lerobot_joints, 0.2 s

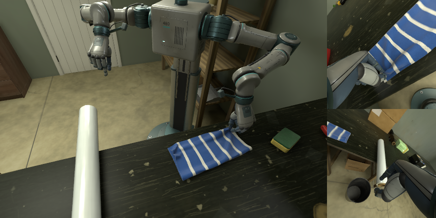R joints 91 71 106 131 -77 -88 67, 467 -148 1016, 0 1 -100, 94 35 0, 11, tips 15 26 122, 15 68 123, 6 36 87, -8 31 78, -18 32 70. L joints 115 106 57 128 -87 -98 101, 377 398 842, -24 -25 -94, -65 -68 34, 0, tips 16 -44 122, 16 -59 122, 7 -36 78, -8 -28 65, -17 -31 57. Torso joints 766. Camera 950 369 1410, -65 -34 -68, -46 89 0
{"right_j1.pos": 91.3, "right_j2.pos": 71.2, "right_j3.pos": 105.6, "right_j4.pos": 130.9, "right_j5.pos": -76.7, "right_j6.pos": -87.8, "right_j7.pos": 67.4, "right_grip.pos": 12, "right_thumb_x.pos": 14.9, "right_thumb_y.pos": 26.4, "right_thumb_z.pos": 122.0, "right_index_x.pos": 14.9, "right_index_y.pos": 68.2, "right_index_z.pos": 122.9, "right_middle_x.pos": 6.2, "right_middle_y.pos": 36.2, "right_middle_z.pos": 86.7, "right_ring_x.pos": -8.3, "right_ring_y.pos": 31.5, "right_ring_z.pos": 77.8, "right_little_x.pos": -18.0, "right_little_y.pos": 32.0, "right_little_z.pos": 70.0, "left_j1.pos": 115.2, "left_j2.pos": 106.4, "left_j3.pos": 56.8, "left_j4.pos": 127.8, "left_j5.pos": -86.9, "left_j6.pos": -98.3, "left_j7.pos": 101.5, "left_grip.pos": 0, "left_thumb_x.pos": 16.5, "left_thumb_y.pos": -43.9, "left_thumb_z.pos": 121.9, "left_index_x.pos": 16.3, "left_index_y.pos": -58.7, "left_index_z.pos": 121.5, "left_middle_x.pos": 6.6, "left_middle_y.pos": -36.0, "left_middle_z.pos": 78.4, "left_ring_x.pos": -8.2, "left_ring_y.pos": -28.2, "left_ring_z.pos": 65.2, "left_little_x.pos": -17.0, "left_little_y.pos": -31.0, "left_little_z.pos": 56.6, "t1.pos": 766.0}

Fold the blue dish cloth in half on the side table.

{"right_j1.pos": 91.3, "right_j2.pos": 71.2, "right_j3.pos": 105.6, "right_j4.pos": 130.9, "right_j5.pos": -76.7, "right_j6.pos": -87.8, "right_j7.pos": 67.4, "right_grip.pos": 11, "right_thumb_x.pos": 14.8, "right_thumb_y.pos": 26.6, "right_thumb_z.pos": 122.0, "right_index_x.pos": 14.7, "right_index_y.pos": 68.1, "right_index_z.pos": 123.0, "right_middle_x.pos": 6.2, "right_middle_y.pos": 36.3, "right_middle_z.pos": 86.8, "right_ring_x.pos": -8.3, "right_ring_y.pos": 31.4, "right_ring_z.pos": 77.2, "right_little_x.pos": -18.2, "right_little_y.pos": 32.2, "right_little_z.pos": 70.1, "left_j1.pos": 114.5, "left_j2.pos": 107.6, "left_j3.pos": 56.6, "left_j4.pos": 130.3, "left_j5.pos": -90.5, "left_j6.pos": -98.5, "left_j7.pos": 104.8, "left_grip.pos": 0, "left_thumb_x.pos": 17.6, "left_thumb_y.pos": -64.6, "left_thumb_z.pos": 111.9, "left_index_x.pos": 19.5, "left_index_y.pos": -39.4, "left_index_z.pos": 114.3, "left_middle_x.pos": 6.6, "left_middle_y.pos": -35.1, "left_middle_z.pos": 75.2, "left_ring_x.pos": -8.3, "left_ring_y.pos": -28.2, "left_ring_z.pos": 63.1, "left_little_x.pos": -16.6, "left_little_y.pos": -31.1, "left_little_z.pos": 57.2, "t1.pos": 766.0}
